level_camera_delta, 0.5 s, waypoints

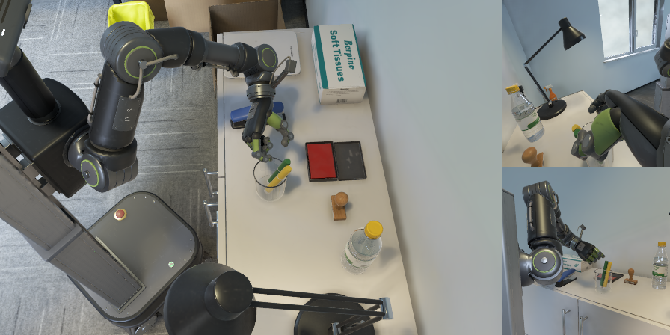R 36 844 491, 57 58 -58, -66 -8 -74, 25, tips 18 22 98, 20 77 98, 7 50 68, -12 47 62, -26 44 56. Camera 1793, -3 88 48, 100 3 0

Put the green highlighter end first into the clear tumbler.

R498434500500500501501t500499500i500501500m500500501r500500502l500500502
